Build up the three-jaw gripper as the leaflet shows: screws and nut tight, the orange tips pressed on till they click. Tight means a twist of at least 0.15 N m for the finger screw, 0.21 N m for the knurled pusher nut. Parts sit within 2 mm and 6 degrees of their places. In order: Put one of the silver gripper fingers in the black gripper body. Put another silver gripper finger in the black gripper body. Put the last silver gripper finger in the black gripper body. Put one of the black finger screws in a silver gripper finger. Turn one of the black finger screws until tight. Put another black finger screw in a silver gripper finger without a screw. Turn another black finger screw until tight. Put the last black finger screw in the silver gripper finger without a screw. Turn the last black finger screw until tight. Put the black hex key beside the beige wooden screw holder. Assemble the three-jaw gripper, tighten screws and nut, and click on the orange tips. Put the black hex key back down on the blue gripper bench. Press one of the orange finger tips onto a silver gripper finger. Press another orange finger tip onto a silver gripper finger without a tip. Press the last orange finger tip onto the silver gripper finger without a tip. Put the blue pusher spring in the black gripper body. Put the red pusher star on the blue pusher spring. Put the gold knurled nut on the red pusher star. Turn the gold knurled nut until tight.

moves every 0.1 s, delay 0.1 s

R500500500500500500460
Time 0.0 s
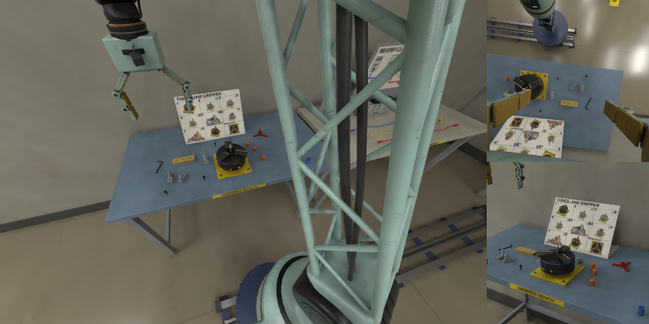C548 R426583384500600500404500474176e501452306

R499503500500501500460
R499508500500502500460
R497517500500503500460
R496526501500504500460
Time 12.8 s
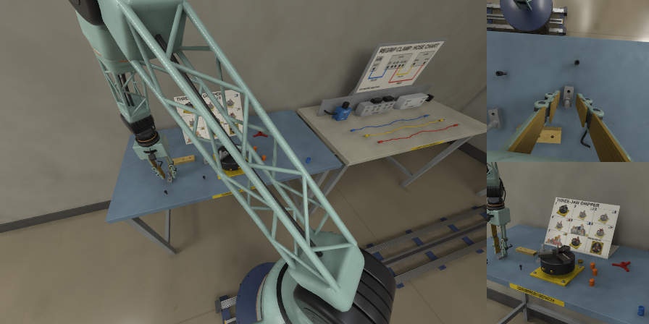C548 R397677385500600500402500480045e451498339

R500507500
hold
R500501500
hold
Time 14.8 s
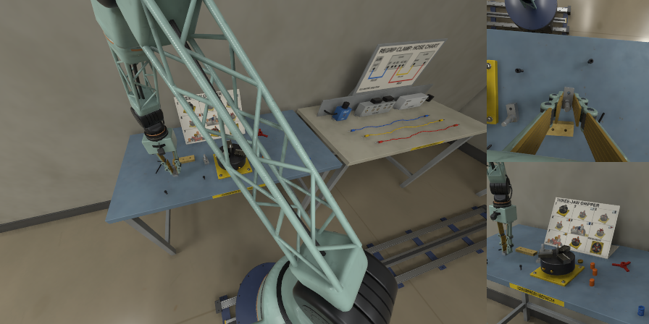C548 R408669391499600500402499478025e459491340

R548482526500499499500
R550482527
R551482527500499498500
R551482527500498498500
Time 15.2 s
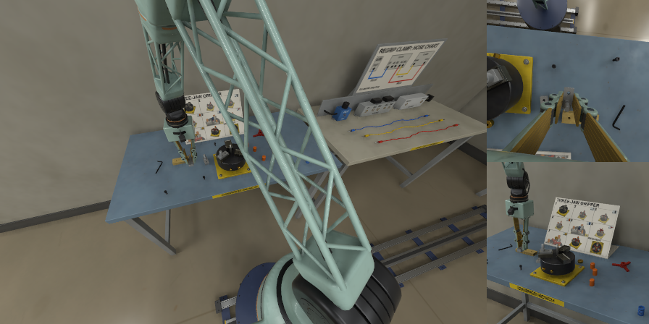C548 R430660403498600500403498477025e475484345

R550482527
R550482527500499498500
R550483527500499498500
R550482527500499498500
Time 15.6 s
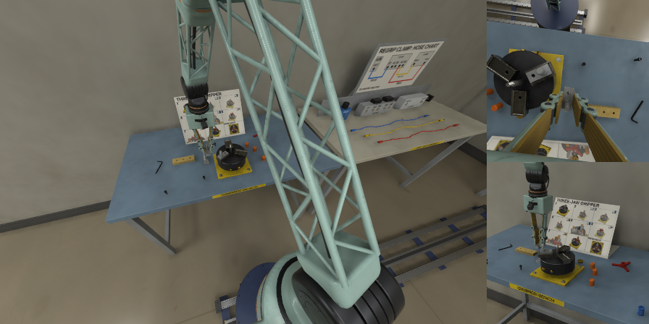C548 R455652416498600499403498474025e495477350

R547483525501499498500
R542488523501499498500
R534492518
R525496514500499498500
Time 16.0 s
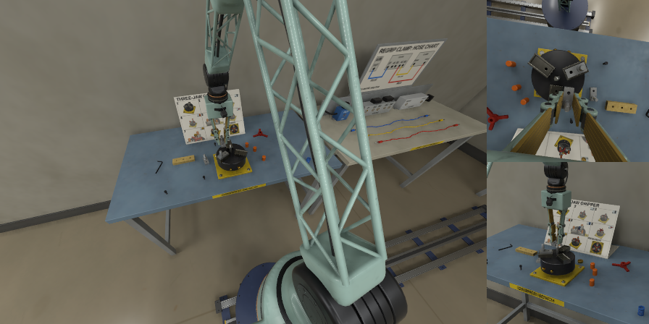C548 R473646426498600499404498473025e506475353

R515502508
R507506504
R502507502
R500505501
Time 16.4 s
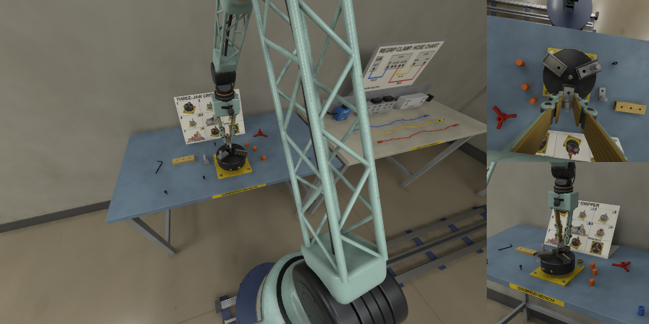C548 R478647429499600499404499472025e508476355

R500504500
R500503499
hold
hold
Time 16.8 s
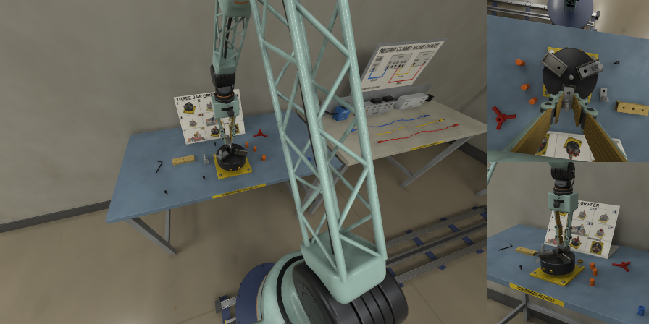C548 R478649429500600499404500472025e508477356

hold
R500501500
R500502501
R500503501
R500504500
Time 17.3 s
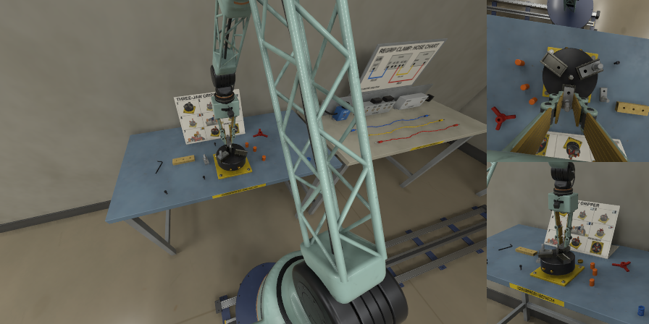C548 R478649429500600499404500472025e508477356

R500505500
R500505500
R500504500
R500503500
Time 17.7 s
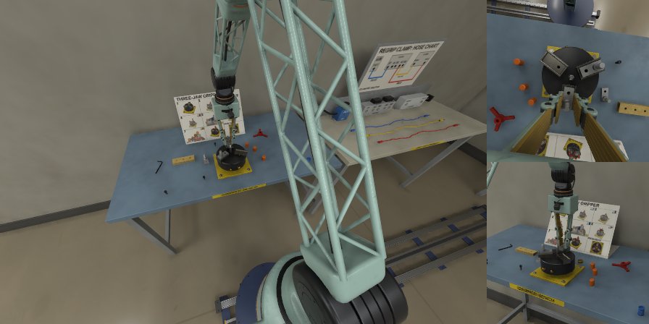C548 R478652429500600499404500472025e507478357

hold
hold
R500500500
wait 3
R500500500500500500514
R500501500500500500513
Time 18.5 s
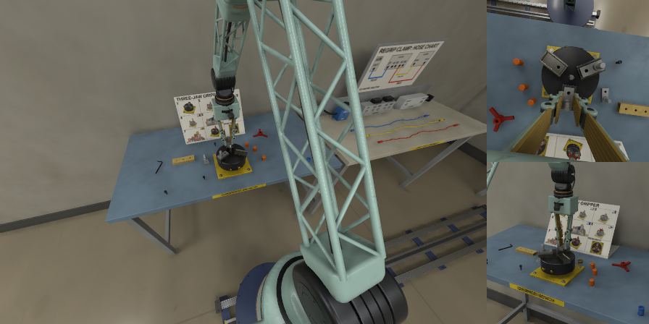C548 R478652429500600499404500472027e507478357

hold
hold
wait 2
R500496500
R500491500
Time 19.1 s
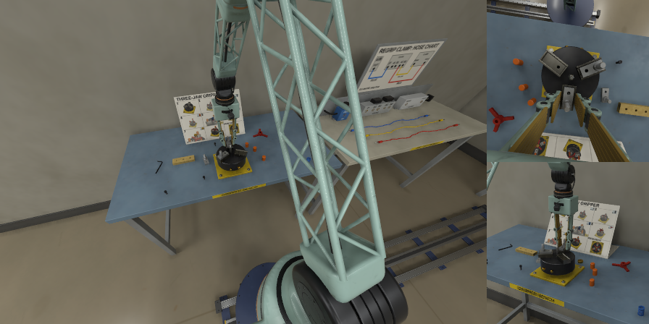C548 R478652429500600499404500472039e507478357

R500484500
R500478500500500500506
R498472499500499500500
R494470498500498500500
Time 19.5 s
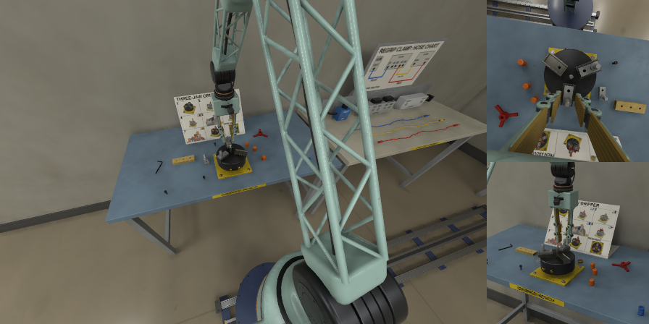C548 R478644429500600500404500472039e508475354

R488477497500498500500
R481488495500497500500
R472504493499496500500
R465518490499496499500
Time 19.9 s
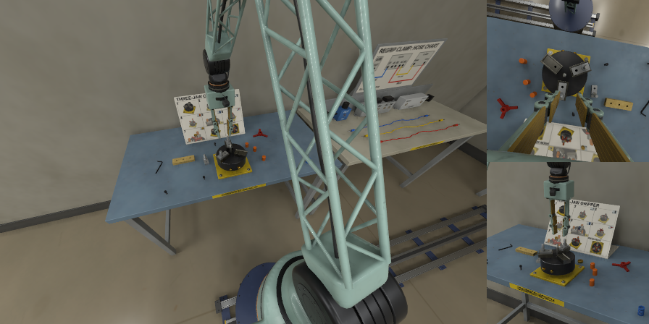C548 R471636427499600501405500468045e508470348

R460530489500496500500
R457534487500496501500
R461534489500496501500
R466532490500497501500
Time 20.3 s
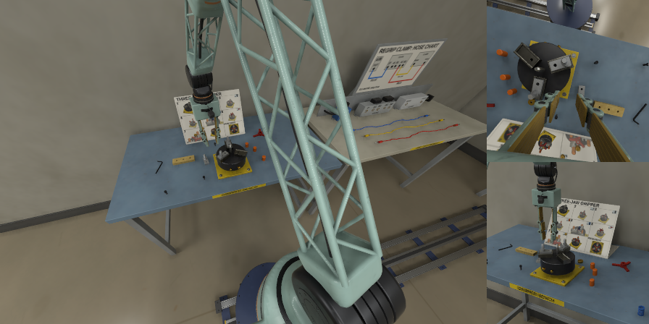C548 R452651421501600499408501461045e492480352

R474527492501498501500
R480524495501498502500
R489519497
R496514499
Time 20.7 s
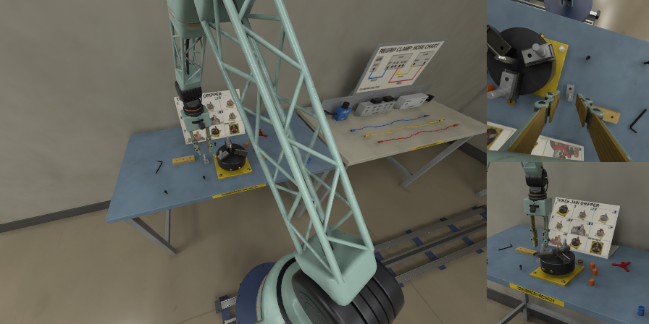C548 R443661418501600500409501459045e484486355

R498510500
R499509500
R500506500
R501503500
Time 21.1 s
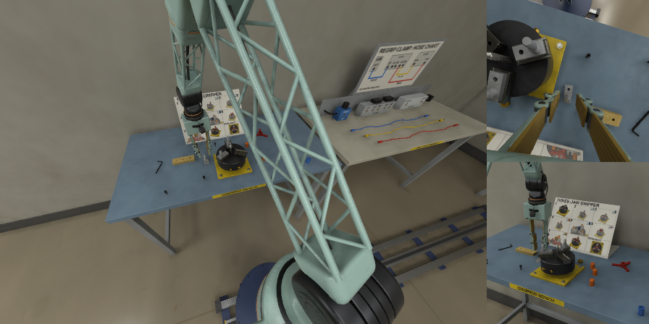C548 R442665418500600500409500459045e483489357

R500501500
hold
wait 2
R500503501
R499507501500499500500
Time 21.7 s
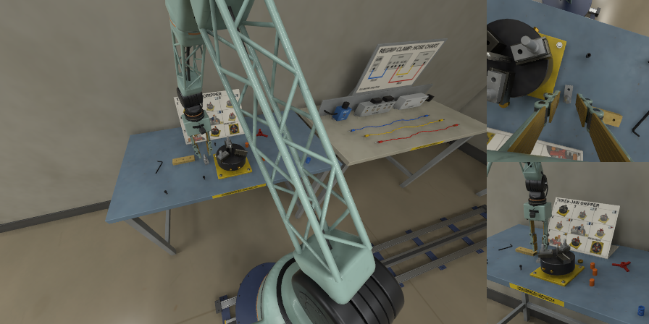C548 R442666418500600500409500459045e483489357

R499515501
R499521500
R499523500
R499521500
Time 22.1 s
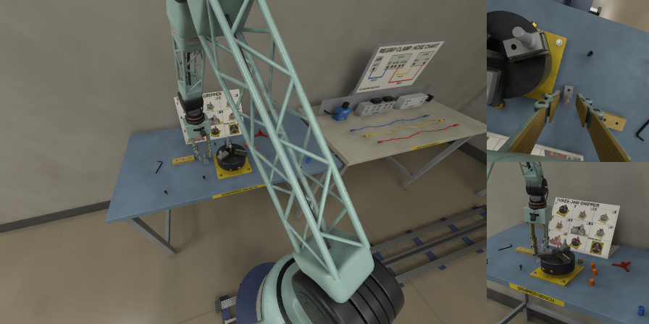C548 R442673419500600500409500458045e480494361

R500514500
R500508500
R500502500
hold
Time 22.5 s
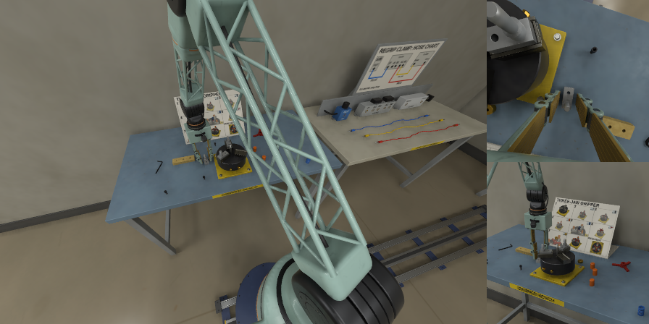C548 R442678419500600500409500458045e479497363

hold
R500500500500500499460
R500500500500500499460
R500500500500500500460
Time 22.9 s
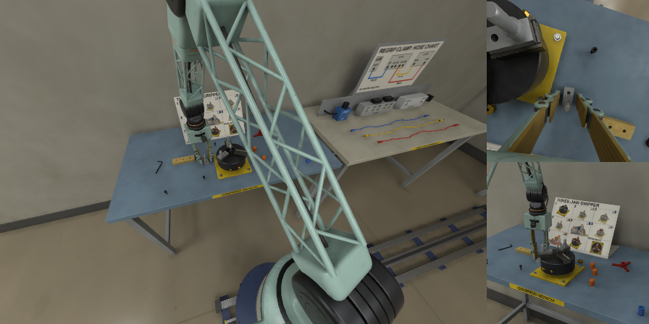C548 R442678419500600500409500458038e478497362

R501500500500500500462
R500500500
hold
hold
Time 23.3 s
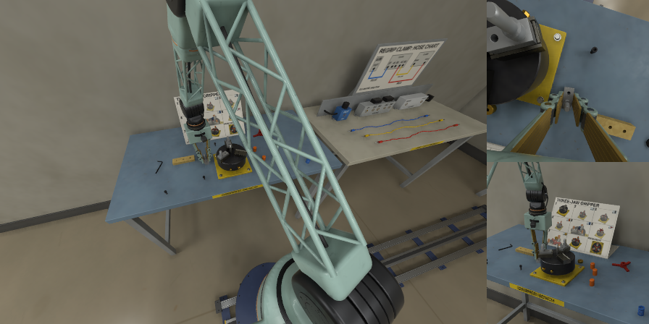C548 R442678419500600500409500458025e478497362

hold
R500497500
R501492500500501500500
R504484500500505500500
R508476499500510500500
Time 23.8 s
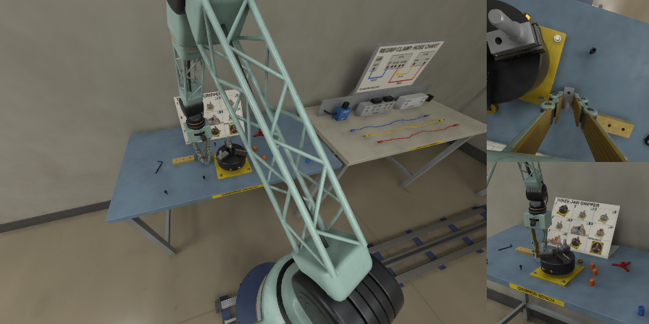C548 R442676419500600500408500460025e479496362

R513466498499516500500
R518457497499523500500
R524451497499530500500
R529447496499536499500
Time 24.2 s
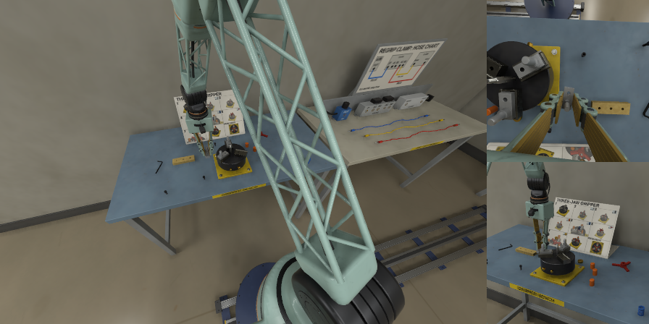C548 R448660418499600501401499488025e486485355

R531446496498538499500
R531447496498539499500
R534452496498539499500
R538459495498539498500
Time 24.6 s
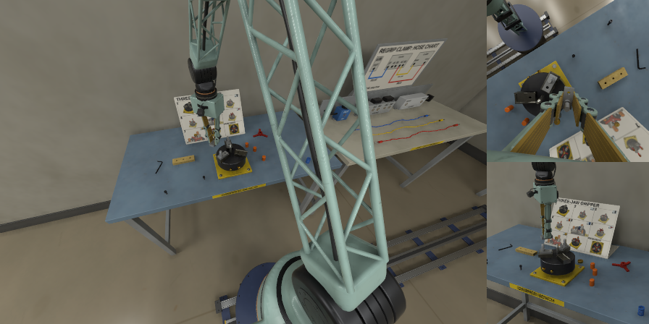C548 R462636416499600501411498546025e501470343

R544469494498539499500
R548480494498539499500
R549496494499539498500
R544511495499539498500
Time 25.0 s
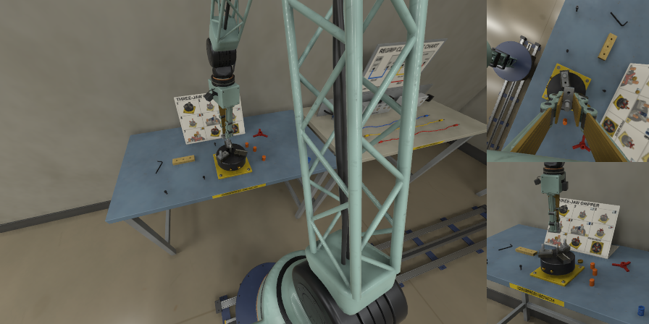C548 R481625414498600500452499588025e514460334

R534525495499537498500
R525532496499534498500
R513536499500528498500
R505535500500521499500
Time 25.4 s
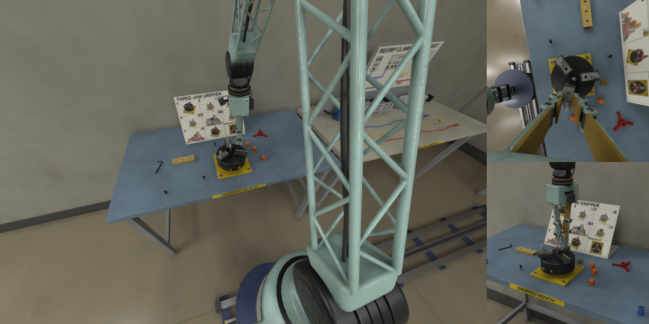C548 R495636412499600499505501600025e521461338

R501528500500514499500
R501519499500508499500
R500512499501503500500
R500508500
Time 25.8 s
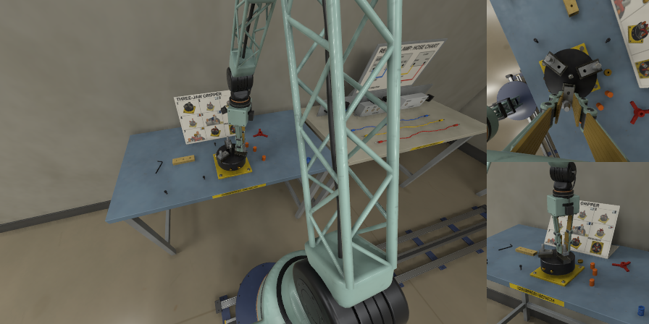C548 R496647412500600499524501597025e518467346

R500504500
R500502500
hold
hold
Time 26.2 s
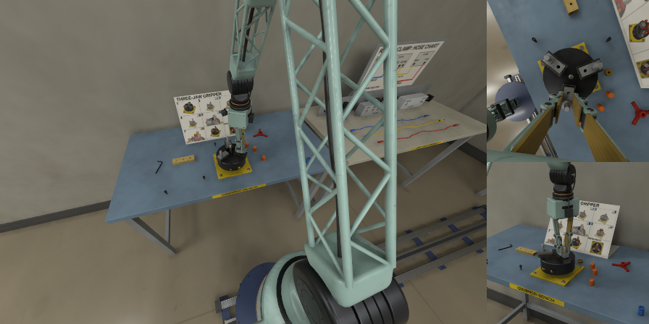C548 R496649412500600499524501597025e517468347

R500500500
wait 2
R500501499
R500502499
R500503500
R499504500
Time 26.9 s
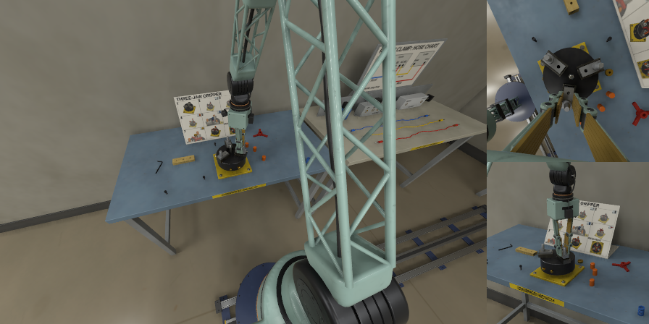C548 R496650412500600499524501597025e517468348

R499505500
R500505500
R500504500
R500504500
